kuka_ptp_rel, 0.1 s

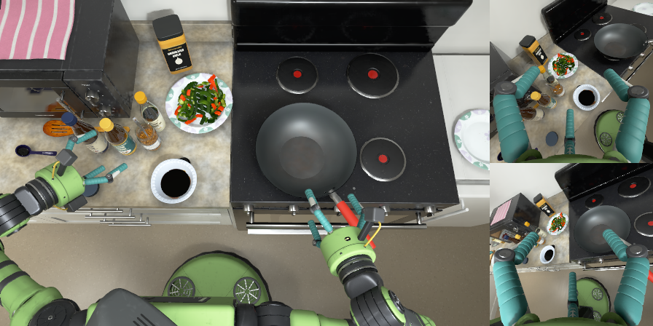R joints -22 75 94 144 -73 91 29, 320 -314 430, 84 21 -50, 27 -96 5, 102. L joints 57 59 -13 139 83 -82 -133, 434 155 389, 68 -54 -50, -48 -84 26, 102. Torso joints 820. Camera 185 -160 1121, 30 1 -95, 1 -100 -1

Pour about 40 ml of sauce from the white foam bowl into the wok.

R: PTP_REL {A1 -0.01, A2 -0.02, A3 0.06, A4 0.04, A5 0.03, A6 0.01, A7 0.02}
R: GRIP(102.0)
L: PTP_REL {A1 -0.20, A2 0.09, A3 0.10, A4 0.10, A5 -0.02, A6 0.10, A7 -0.01}
SET_torso({t1 8.2})
